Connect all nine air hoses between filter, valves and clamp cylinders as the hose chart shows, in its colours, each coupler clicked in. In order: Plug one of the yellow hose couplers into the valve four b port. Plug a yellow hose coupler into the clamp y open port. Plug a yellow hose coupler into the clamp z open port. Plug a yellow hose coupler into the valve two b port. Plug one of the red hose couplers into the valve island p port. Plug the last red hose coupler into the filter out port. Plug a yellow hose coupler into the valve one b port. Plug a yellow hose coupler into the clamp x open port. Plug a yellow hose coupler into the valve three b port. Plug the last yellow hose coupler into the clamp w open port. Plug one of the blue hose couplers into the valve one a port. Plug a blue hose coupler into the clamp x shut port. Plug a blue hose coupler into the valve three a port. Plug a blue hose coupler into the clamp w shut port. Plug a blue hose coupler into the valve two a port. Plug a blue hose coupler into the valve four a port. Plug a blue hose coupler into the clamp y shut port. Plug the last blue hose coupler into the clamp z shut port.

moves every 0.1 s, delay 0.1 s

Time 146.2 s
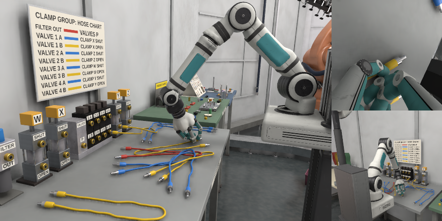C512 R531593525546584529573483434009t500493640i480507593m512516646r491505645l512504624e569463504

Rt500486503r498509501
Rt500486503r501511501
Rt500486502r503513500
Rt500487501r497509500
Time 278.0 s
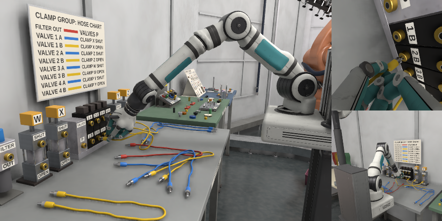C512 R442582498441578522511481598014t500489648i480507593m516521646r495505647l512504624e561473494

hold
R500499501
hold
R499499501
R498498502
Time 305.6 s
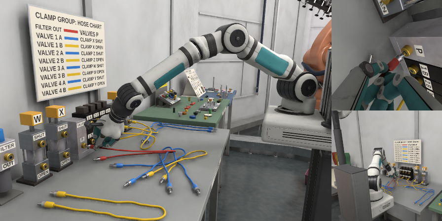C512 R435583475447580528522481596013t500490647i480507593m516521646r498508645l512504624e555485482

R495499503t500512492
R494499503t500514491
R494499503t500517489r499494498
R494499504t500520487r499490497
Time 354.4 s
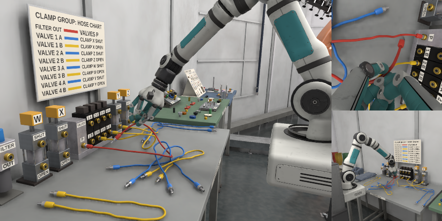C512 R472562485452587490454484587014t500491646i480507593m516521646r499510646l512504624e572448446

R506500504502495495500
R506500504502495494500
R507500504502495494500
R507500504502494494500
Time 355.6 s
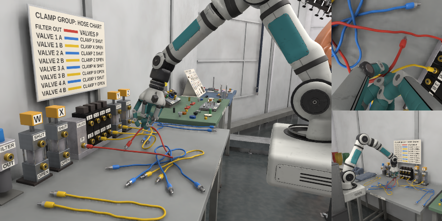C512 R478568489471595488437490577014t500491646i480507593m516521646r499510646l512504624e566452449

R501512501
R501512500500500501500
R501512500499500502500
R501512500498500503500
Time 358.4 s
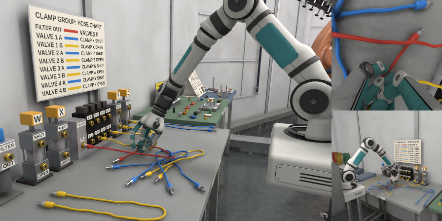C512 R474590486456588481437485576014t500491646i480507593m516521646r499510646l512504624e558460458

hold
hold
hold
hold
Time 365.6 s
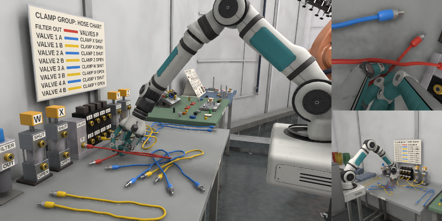C512 R456590478455588482439485578014t500491646i480507593m516521646r499510646l512504624e549465454

hold
hold
R500499499500499500500
R498499497500497500500
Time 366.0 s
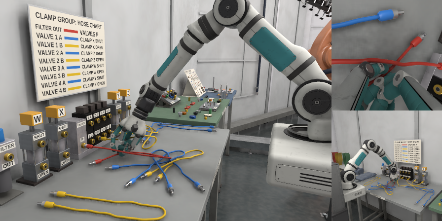C512 R456590478455588482439485578014t500491646i480507593m516521646r499510646l512504624e549465454

R497499495500495500500
R496499495500494500500
R495500494500494501500
R495500494500494501500
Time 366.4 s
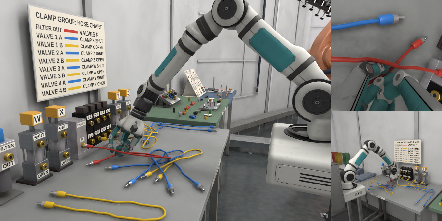C512 R454590476457588479433485573014t500491646i480507593m516521646r499510646l512504624e547467454

R495500494500494500500
R496500494500494500500
R497499495500495500500
R498499497500496500500
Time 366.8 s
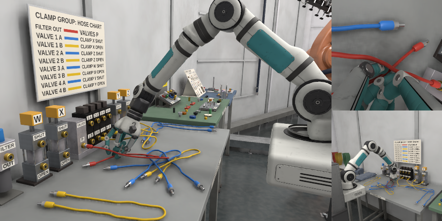C512 R451591473459588475427485567014t500491646i480507593m516521646r499510646l512504624e545468454

R499499498
hold
hold
hold
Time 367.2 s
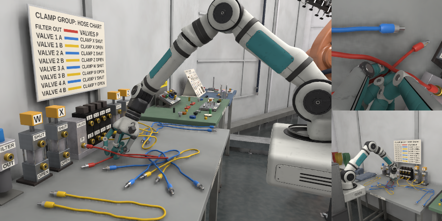C512 R451591473460588474425485565013t500491646i480507593m515521646r499510646l512504624e545469454

Rt500495500r492503501
Rt500493500
hold
Rt500499498
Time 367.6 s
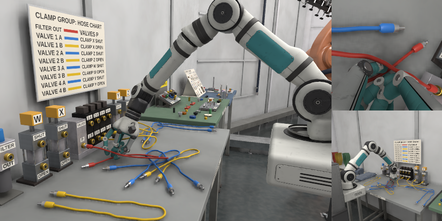C512 R451591473459588474425485565019t500486646i480507593m515521646r492511647l512504624e545469454

Rr499501500
hold
hold
Rt500499501
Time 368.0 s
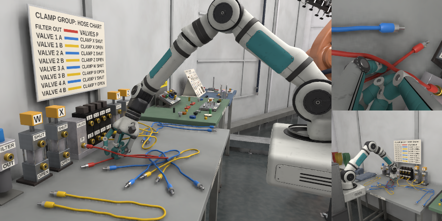C512 R451591473459588474425485565020t500487644i480507593m515521646r491513647l512504624e545469454

hold
Rt500498502
Rt500499501
hold
hold
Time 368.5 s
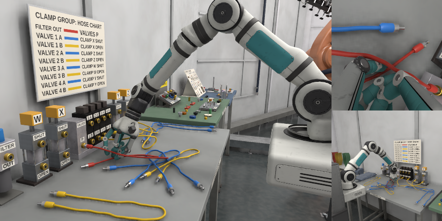C512 R451591473459588474425485565022t500485646i480507593m515521646r491513647l512504624e545469454

Rt500499501
hold
hold
hold
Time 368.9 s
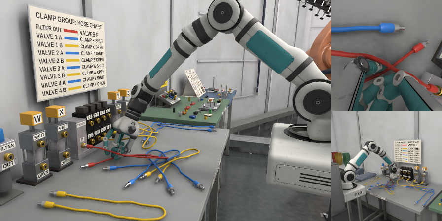C512 R451591473459588474425485565022t500484647i480507593m515521646r491513647l512504624e545469454

hold
hold
hold
hold
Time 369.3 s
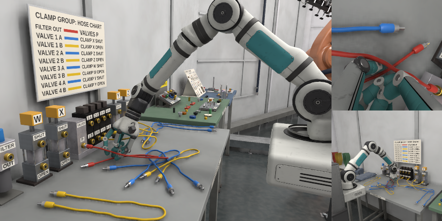C512 R451591473459588474425485565022t500484647i480507593m515521646r491513647l512504624e545469454

hold
hold
hold
hold
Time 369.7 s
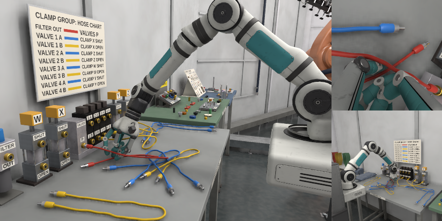C512 R451591473459588474425485565022t500484647i480507593m515521646r491513647l512504624e545469454

hold
hold
hold
hold
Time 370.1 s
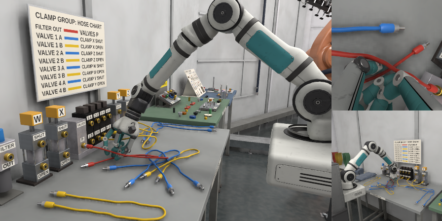C512 R451591473459588474425485565022t500484647i480507593m515521646r491513647l512504624e545469454

hold
hold
hold
hold
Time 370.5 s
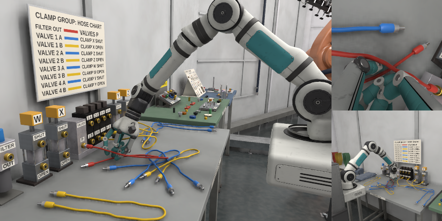C512 R451591473459588474425485565022t500484647i480507593m515521646r491513647l512504624e545469454

hold
hold
hold
hold
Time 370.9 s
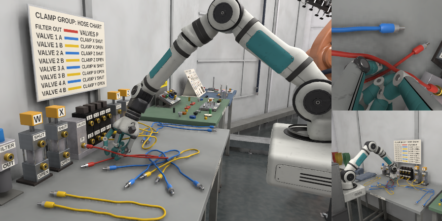C512 R451591473459588474425485565022t500484647i480507593m515521646r491513647l512504624e545469454

hold
hold
hold
hold
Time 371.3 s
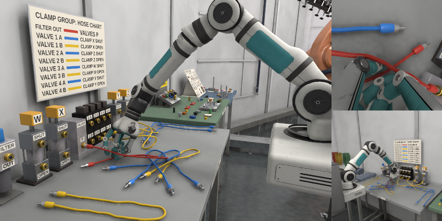C512 R451591473459588474425485565022t500484647i480507593m515521646r491513647l512504624e545469454

hold
hold
hold
hold
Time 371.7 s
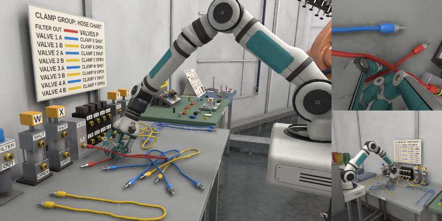C512 R451591473459588474425485565022t500484647i480507593m515521646r491513647l512504624e545469454

hold
hold
hold
hold
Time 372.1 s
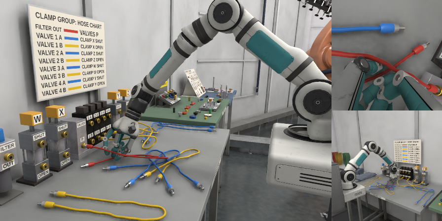C512 R451591473459588474425485565022t500484647i480507593m515521646r491513647l512504624e545469454

hold
hold
hold
hold
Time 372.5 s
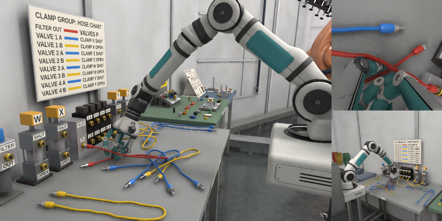C512 R451591473459588474425485565022t500484647i480507593m515521646r491513647l512504624e545469454

hold
hold
hold
hold
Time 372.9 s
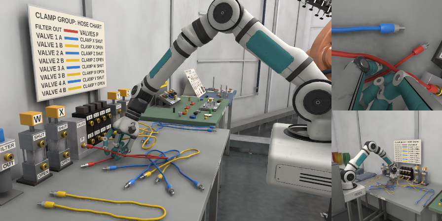C512 R451591473459588474425485565022t500484647i480507593m515521646r491513647l512504624e545469454

hold
hold
hold
hold
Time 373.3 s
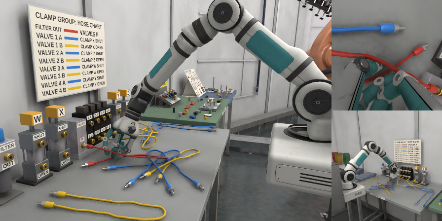C512 R451591473459588474425485565022t500484647i480507593m515521646r491513647l512504624e545469454

hold
hold
hold
hold
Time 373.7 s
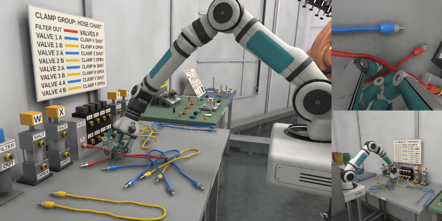C512 R451591473459588474425485565022t500484647i480507593m515521646r491513647l512504624e545469454

hold
hold
hold
hold
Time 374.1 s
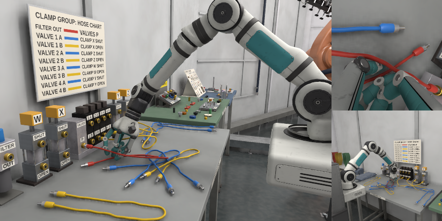C512 R451591473459588474425485565022t500484647i480507593m515521646r491513647l512504624e545469454

hold
hold
R502497501
R502495501
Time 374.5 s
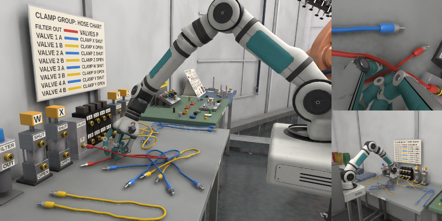C512 R451591473459588474425485565022t500484647i480507593m515521646r491513647l512504624e545469454

R503491502
R504488503
R504486503
R503485502
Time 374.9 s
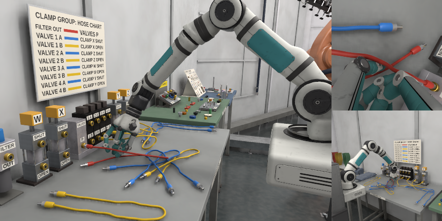C512 R452587474459588474425484565022t500484647i480507593m515521646r491513647l512504624e547466454

R501483500
R500482498
R497482497
R495484496
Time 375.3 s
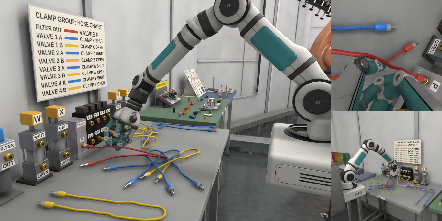C512 R452581473459588474425485565022t500484647i480507593m516521646r491513647l512504624e549464452

R491490494
R486495492
R483499490
R482501489500500499500t500501499
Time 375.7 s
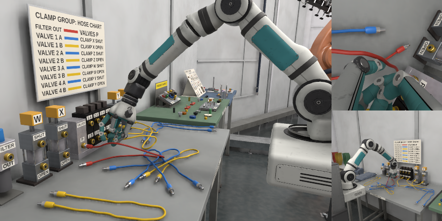C512 R446577470460588474425485565023t500483648i480507593m516521646r491513647l512504624e548465450

R482501489
R482501490
R484502491
R487504492
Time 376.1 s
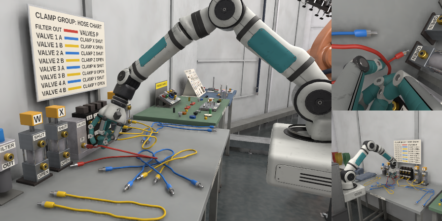C512 R439577466461588474425486565023t500483647i480507593m516521646r491512647l512504624e544468449

R492508496501500500500
R497512498
R499513500
R500514502
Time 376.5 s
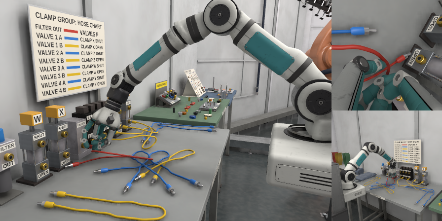C512 R435582464461589475425485564022t500483647i480507593m516521646r490511646l512504624e540472449

R501514503
R502511502
R503508501
R502507501
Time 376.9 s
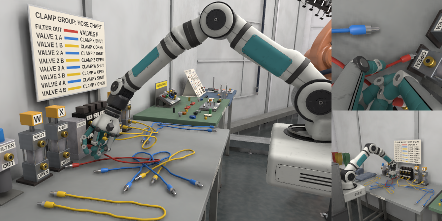C512 R434587464461589475425485564022t500484647i480507593m516521646r492512646l512504624e538474450

hold
R502503500
hold
hold
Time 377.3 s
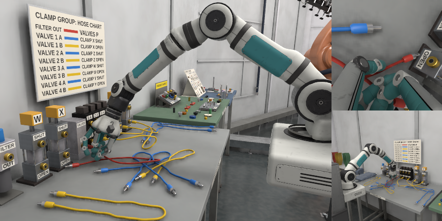C512 R435588465461589476425484564021t500484647i480507593m516521646r494513646l512504624e538475450

R502501499
R502499498
R502495498
R502492498
R503489497
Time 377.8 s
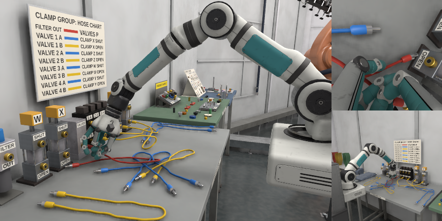C512 R435586464461589476425485564022t500484647i480507593m516521646r492513646l512504624e539474449

R503488496
R502488496499503499500
R501489496499506498500
R501492494500509496500
